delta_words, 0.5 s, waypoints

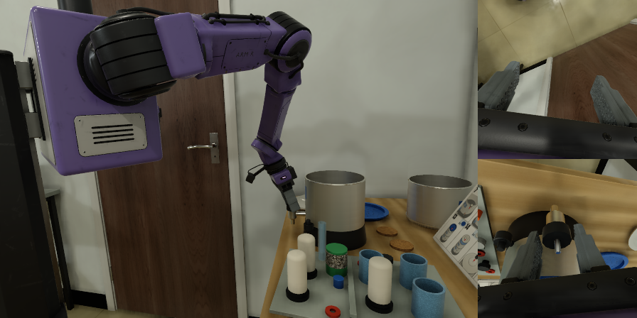R 152 299 822, 36 93 3, -10 0 99, 43. L -344 86 1055, 0 100 0, -63 0 77, 94. Base. Camera 398, -1 17 98, 100 6 0

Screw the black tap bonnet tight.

R left 1 ccw 35 close 11 L right 1 up 1 tipaway 0 B501500500
